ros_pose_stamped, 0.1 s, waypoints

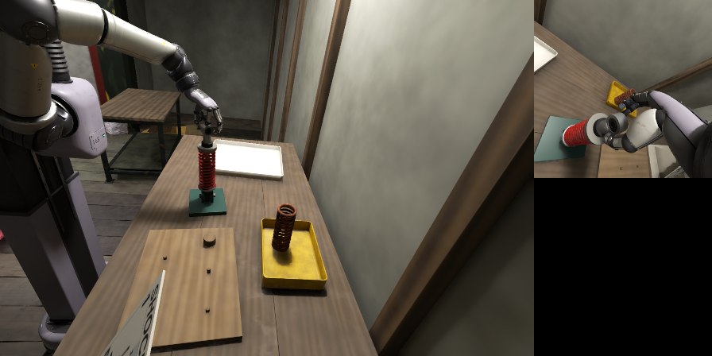R 463 -41 275, -1 0 -100, 92 -39 -1, 45, tips 12 12 104, 20 71 105, 6 68 105, -9 35 51. Base. Camera 572 -757 539, 10 86 -50, 99 -5 12
pose: {position: {x: 0.4629, y: -0.0410, z: 0.2745}, orientation: {x: -0.835, y: -0.550, z: 0.003, w: 0.003}}
gripper: {position: 0.0446}
thumb: {thumb_x: 0.0125, thumb_y: 0.0120, thumb_z: 0.1041}
index: {index_x: 0.0203, index_y: 0.0707, index_z: 0.1047}
middle: {middle_x: 0.0057, middle_y: 0.0677, middle_z: 0.1052}
ring: {ring_x: -0.0089, ring_y: 0.0347, ring_z: 0.0512}
base: {forward: 0.0000, left: 0.0000, turn_left: 0.000}

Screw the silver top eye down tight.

pose: {position: {x: 0.4608, y: -0.0414, z: 0.2743}, orientation: {x: -0.432, y: -0.902, z: 0.002, w: 0.002}}
gripper: {position: 0.0480}
thumb: {thumb_x: 0.0128, thumb_y: 0.0094, thumb_z: 0.1039}
index: {index_x: 0.0203, index_y: 0.0697, index_z: 0.1047}
middle: {middle_x: 0.0054, middle_y: 0.0697, middle_z: 0.1051}
ring: {ring_x: -0.0089, ring_y: 0.0337, ring_z: 0.0552}
base: {forward: 0.0002, left: -0.0001, turn_left: 0.000}
